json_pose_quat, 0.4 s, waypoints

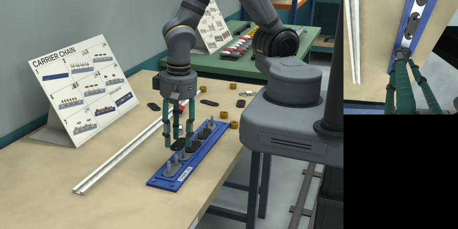R 350 94 932, 2 0 -100, -50 -87 -1, 48. Base. Camera -92 1107 1471, 38 -84 -39, -91 -41 0
{"arm": {"position": [0.350, 0.094, 0.932], "rotation": [0.001, -0.966, 0.258, -0.008], "gripper": 0.048}, "base": [0.000, 0.000, 0.000]}

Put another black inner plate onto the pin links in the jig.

{"arm": {"position": [0.346, 0.097, 0.926], "rotation": [0.002, -0.965, 0.264, -0.001], "gripper": 0.040}}
